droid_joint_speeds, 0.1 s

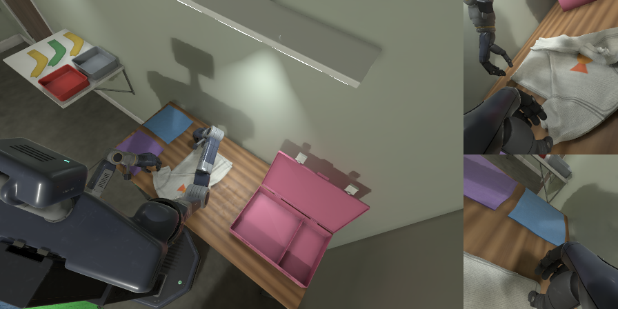R joints 5 42 -10 52 39 -72 -59, 617 -107 63, 1 2 -100, 54 84 2, 26, tips 15 26 125, 21 67 126, 4 67 125, -12 68 121, -27 70 110. L joints 9 -4 -17 109 25 -77 -44, 387 68 61, 2 -2 -100, -61 79 -3, 26, tips 15 -26 124, 21 -67 125, 4 -67 125, -13 -68 121, -28 -70 109. Torso joints 605. Base. Camera -12 -410 1161, 49 9 -87, 27 -96 6

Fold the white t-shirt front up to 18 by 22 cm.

[-0.10, 0.11, 0.04, -0.54, 0.11, 0.33, -0.31, 0.73, 0.000, 0.000, 0.000, 0.000, 0.000, 0.000, 0.000, 0.000, 0.000, 0.000, 0.000, 0.000, 0.000, 0.000, 0.000, 0.01, -0.13, 0.03, -0.25, 0.03, 0.32, -0.21, 0.73, 0.000, 0.000, 0.000, 0.000, 0.000, 0.000, 0.000, 0.000, 0.000, 0.000, 0.000, 0.000, 0.000, 0.000, 0.000, 0.000, 0.000, 0.000, 0.00]
